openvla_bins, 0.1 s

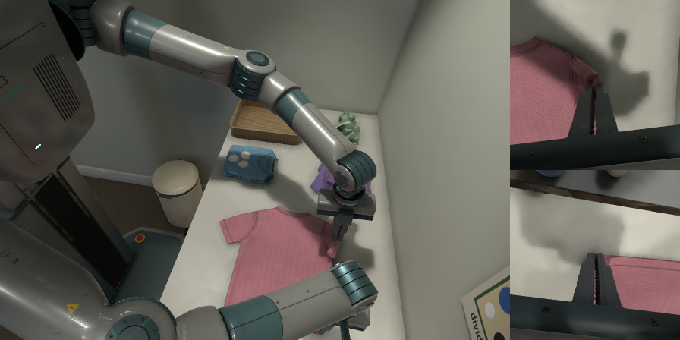R 150 370 686, -4 66 75, -98 -17 10, 3. L 227 177 803, 8 68 73, 98 9 -19, 4. Base. Camera 772, -1 -67 -74

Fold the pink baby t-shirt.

128 128 128 128 128 128 3 128 128 128 128 128 128 4 128 128 128
